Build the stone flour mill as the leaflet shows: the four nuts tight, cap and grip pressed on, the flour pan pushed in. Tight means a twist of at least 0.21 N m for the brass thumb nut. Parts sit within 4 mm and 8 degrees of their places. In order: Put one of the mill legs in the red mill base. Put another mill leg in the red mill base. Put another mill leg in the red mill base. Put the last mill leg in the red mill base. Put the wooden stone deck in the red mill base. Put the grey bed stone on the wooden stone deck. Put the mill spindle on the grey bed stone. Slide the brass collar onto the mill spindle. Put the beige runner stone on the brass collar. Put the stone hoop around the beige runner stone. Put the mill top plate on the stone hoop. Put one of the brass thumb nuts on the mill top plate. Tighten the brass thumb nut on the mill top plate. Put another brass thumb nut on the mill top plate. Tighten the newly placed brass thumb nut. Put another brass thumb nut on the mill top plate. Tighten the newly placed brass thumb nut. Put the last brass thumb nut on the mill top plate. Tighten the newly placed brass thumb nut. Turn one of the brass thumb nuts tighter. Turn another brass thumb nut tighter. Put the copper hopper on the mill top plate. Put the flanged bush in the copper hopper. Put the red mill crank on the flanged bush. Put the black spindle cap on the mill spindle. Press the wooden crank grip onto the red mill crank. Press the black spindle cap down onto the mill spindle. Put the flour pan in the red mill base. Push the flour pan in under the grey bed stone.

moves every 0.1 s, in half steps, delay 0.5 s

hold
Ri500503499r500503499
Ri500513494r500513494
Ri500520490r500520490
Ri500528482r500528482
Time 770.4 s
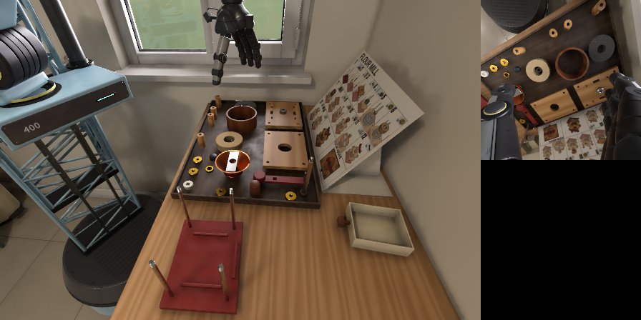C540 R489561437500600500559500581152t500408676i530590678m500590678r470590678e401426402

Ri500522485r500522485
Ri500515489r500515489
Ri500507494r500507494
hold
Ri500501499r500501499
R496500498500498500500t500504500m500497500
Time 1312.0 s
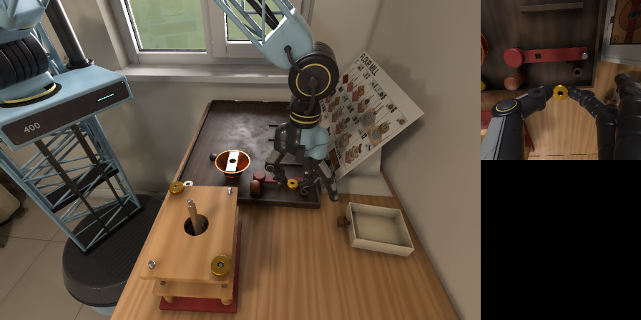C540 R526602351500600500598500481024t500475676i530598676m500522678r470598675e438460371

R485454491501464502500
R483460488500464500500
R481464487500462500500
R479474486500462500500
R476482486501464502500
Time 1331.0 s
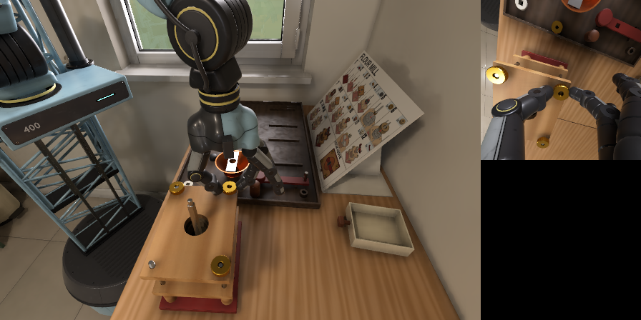C540 R487580328501600499599499513024t500475676i530594676m500523678r470595676e405436362

R498498501500558500500
R498500501500558500500
R499500498500558500500
R500500500500558500500
R498500501500558500500
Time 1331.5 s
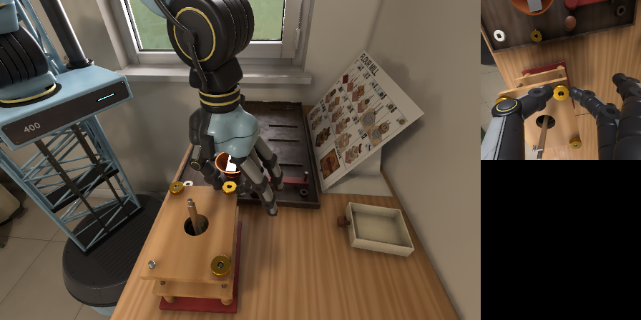C540 R487580328501600499592499462024t500475676i530594676m500523678r470595676e408435367

R498500501500558500500
R498500501500558500500
R498500501500558500500
R500500500502554499500
R500500500500546500500
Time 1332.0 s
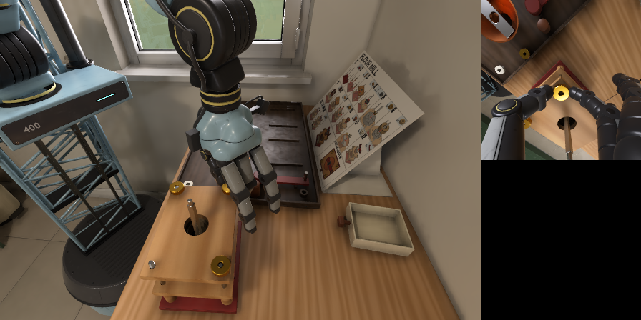C540 R488580328500600499560499420024t500475676i530594676m500523678r470595676e411435372

R498500501500526500500
hold
hold
R498500501501500502500t500504498m500491497
R498500501503496500500t500501499m500497499
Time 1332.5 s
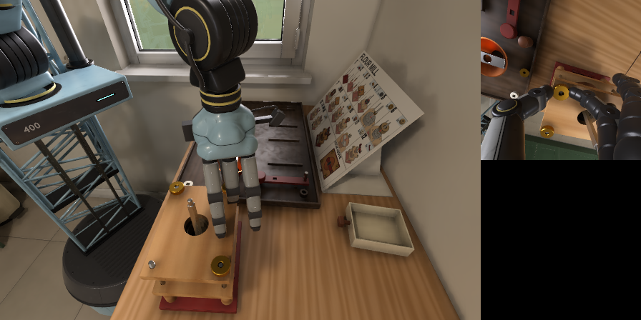C540 R488580328500600499514499401024t500475676i530594676m500523678r470595676e413436377

R500500500503478500500t500499500m500501500
R500498500501454502500
R500498500501428502500t500499500m500501500
R499498498500410500500t500499500
R499498498500402500500t500496500i500502499m500502500r500502499
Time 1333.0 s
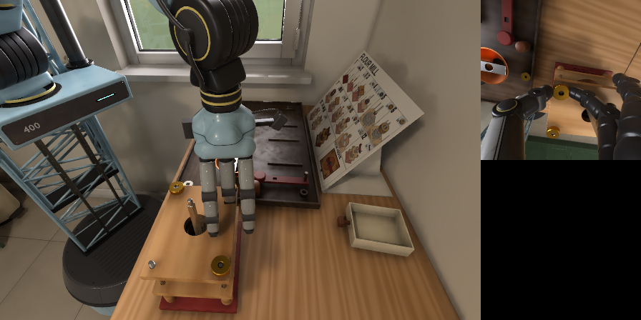C540 R488580328500600499506499400025t500475675i530594676m500523678r470595676e414436379

R500500500500400500500t500495500m500503500
R500500500500400500500t500496500
R499500498500402500500t500498500i500511495r500511494
R497500500500402500500i500515492m500501500r500518489
R500502500501402502500i500520488r500519488
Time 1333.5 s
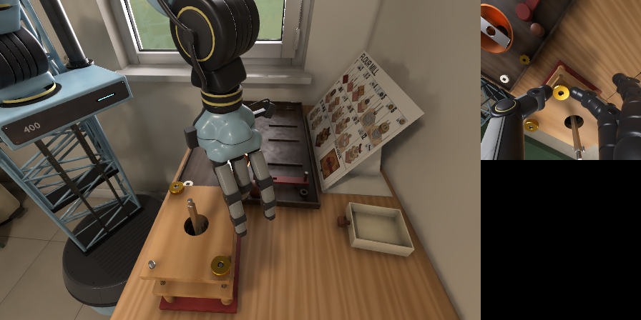C540 R488580328499600500558500419029t500473676i530594676m500525678r470595676e412436374

R500502500501400502500i500518488r500517488
R500500500502400499500i500514490
R500500500502402499500r500508494
R500500500500402500500i500504497r500505496
R500500500500402500500i500502498
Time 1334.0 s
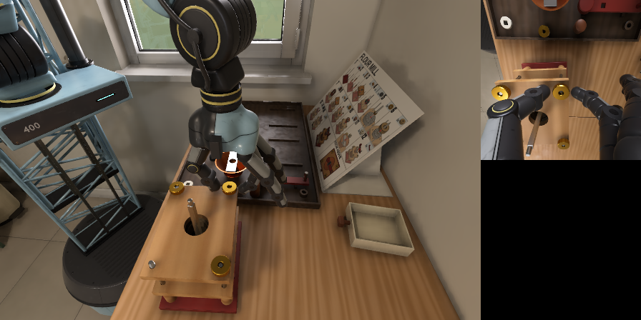C540 R487580328500600499600500494036t500469676i530607670m500528678r470608669e407436365

R500500500500402500500
R499498498500402500500i500501499
R500500500500400500500i500504497
R500500500500400500500
R500502500500402500500i500502498
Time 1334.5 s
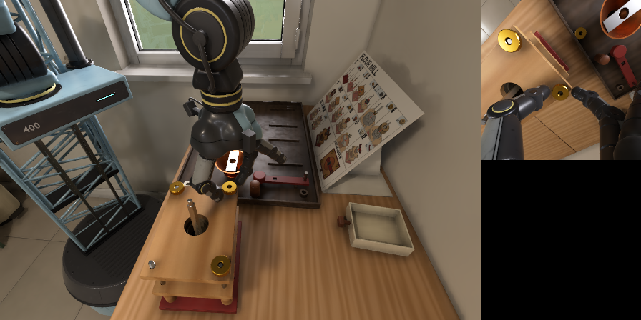C540 R487580328500600499567501574036t500469676i530624658m500528678r470624658e403437356

R499502498500402500500
R499502498500406500500
R499500498500422500500
R500500500500444500500
R501500502502472499500
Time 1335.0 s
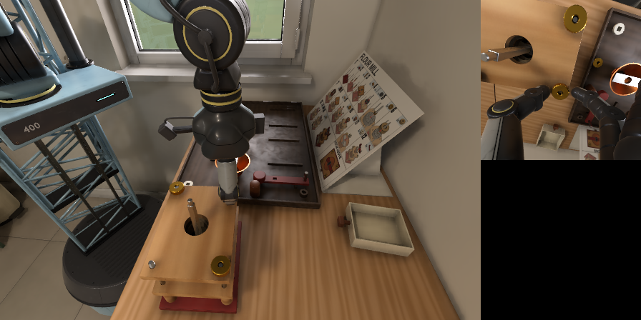C540 R487580328500600499484501599036t500469676i530625657m500528678r470624657e398439346

hold
hold
hold
Rt500502500m500497500
Rt500505500m500495500
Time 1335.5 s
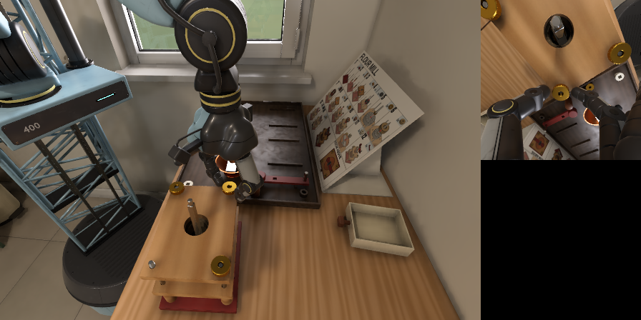C540 R487580328501600500425501566036t500469676i530625657m500528678r470624657e394443337

Rm500495500
Rt500504500m500495500
Rt500501500m500495500
Rt500501500m500497499
Rt500504498i500496504m500493497r500496504
Rt500508498i500493506m500489496r500493506
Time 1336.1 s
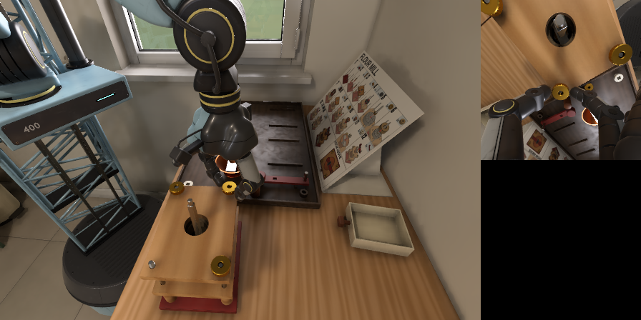C540 R487580328501600500425501566030t500472676i530625657m500525678r470624657e393443336

Ri500493506m500489496r500493506
Ri500492506m500488496r500492506
Rt500507498i500492506r500492506
Ri500492506r500492506
Ri500492505r500492505
Ri500492505r500492505
Ri500492505r500493504
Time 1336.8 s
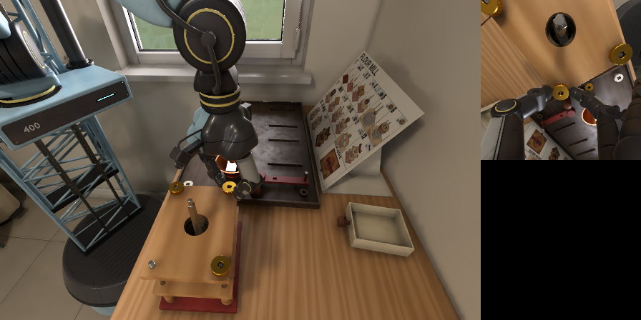C540 R487580328501600500425501566025t500474675i530619662m500523678r470619662e393443336

Ri500492505r500492504
hold
Ri500497502r500494503
R500500500500510500500r500494503
R500500500500528500500
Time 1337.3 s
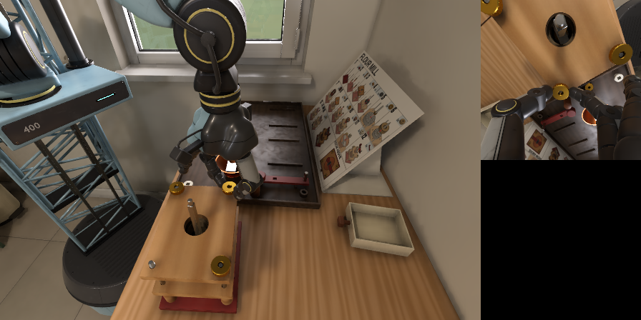C540 R487580328501600500425501566025t500474676i530607670m500523678r470607670e393443336

R500500500501546502500i500501499
R500500500501554502500
R500500500500558500500
R498500501500558500500i500498501
R498500501500558500500
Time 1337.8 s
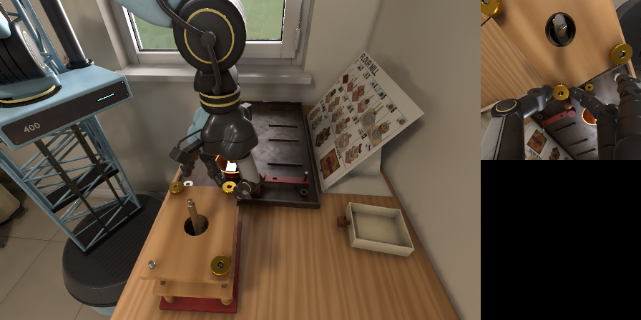C540 R487580328501600500426501567025t500474676i530600675m500523678r470598675e393443336

R500500500500558500500
R497500500500560500500
R498500501501558502500
R498500501501558502500
R500500500500558500500
